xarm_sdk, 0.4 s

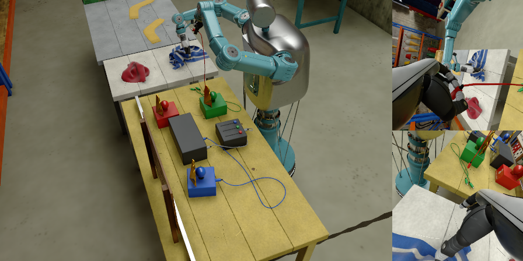R 387 -464 922, -21 -21 -95, 13 96 -24, 72, tips 15 -12 123, 15 105 124, 6 44 74. L 412 -154 1233, 41 -15 -90, 35 94 0, 2, tips 19 -34 106, 20 -58 107, 6 -45 63. Base. Camera 788 1453 2159, -15 -69 -71, -96 26 -6
right.set_servo_cartesian([387.0, -464.4, 922.0, -165.7, -9.8, 169.9])
right.set_gripper_position(634)
right.move_thumb(15.1, -11.9, 123.1)
right.move_index(15.1, 105.4, 123.5)
right.move_middle(6.4, 43.8, 74.1)
left.set_servo_cartesian([411.6, -154.3, 1233.1, 180.0, 25.9, 159.6])
left.set_gripper_position(17)
left.move_thumb(18.7, -34.1, 106.3)
left.move_index(19.6, -57.5, 107.0)
left.move_middle(6.1, -44.6, 63.0)
base.move(0.0, 0.0, 0.0)

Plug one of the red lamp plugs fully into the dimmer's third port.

right.set_servo_cartesian([387.7, -464.5, 922.5, -165.7, -9.7, 169.9])
right.set_gripper_position(637)
right.move_thumb(15.0, -11.7, 123.4)
right.move_index(15.0, 105.5, 123.5)
right.move_middle(6.4, 44.1, 74.1)
left.set_servo_cartesian([472.7, -167.2, 1230.3, 179.8, 27.9, 157.9])
left.set_gripper_position(0)
left.move_thumb(19.8, -41.4, 103.0)
left.move_index(20.3, -50.5, 103.6)
left.move_middle(6.1, -44.7, 63.0)
base.move(0.1, 0.1, 0.0)
